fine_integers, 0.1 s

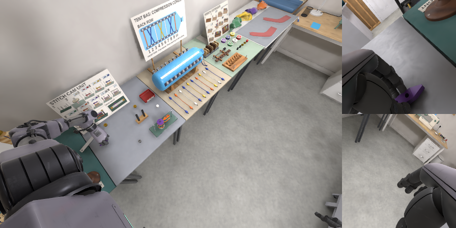R 455 -425 329, 0 0 -100, 100 0 0, 96, tips 15 -12 123, 26 105 124, 5 106 125, -16 106 122, -40 102 103. L 46 564 16, -1 1 -100, -1 100 1, 13, tips 15 -32 124, 22 -61 126, 5 -60 126, -12 -41 59, -27 -38 54. Base. Head 45 62. Camera 205 45 916, 33 33 -88, 71 -71 0
45509,-42482,32877,-22212,-22215,2,9600,1502,-1198,12309,2592,10543,12444,500,10623,12531,-1610,10618,12174,-3972,10202,10318,4648,56364,1561,194,-31363,-115,1347,1489,-3214,12433,2166,-6075,12551,500,-6046,12551,-1154,-4095,5869,-2728,-3823,5386,0,0,0,7862,10832

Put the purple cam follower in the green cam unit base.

45510,-42484,32879,-22213,-22215,2,9600,1500,-1193,12310,2591,10539,12445,500,10620,12532,-1610,10615,12175,-3972,10200,10320,4642,56370,1564,191,-31363,-117,30,1592,-4377,12091,2070,-5422,12357,500,-5494,12271,-1161,-4250,5578,-2741,-3976,5119,15,0,-1,7882,10804
